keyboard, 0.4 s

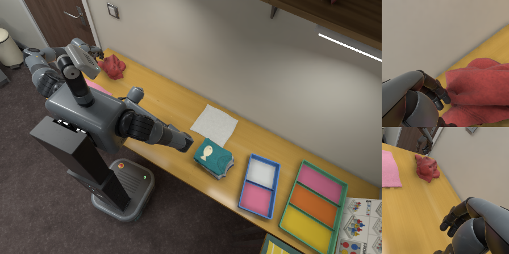R -211 1111 812, 0 100 0, -10 0 99, 34, tips 17 22 124, 26 72 124, 6 72 124, -15 72 121. L -553 1215 1241, 0 100 -1, -45 0 -89, 34, tips 17 -22 123, 26 -72 125, 6 -72 125, -15 -72 121. Base. Camera 2115, 10 86 50, 99 -11 0

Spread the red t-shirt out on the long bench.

L> d1 f8 w5 e1
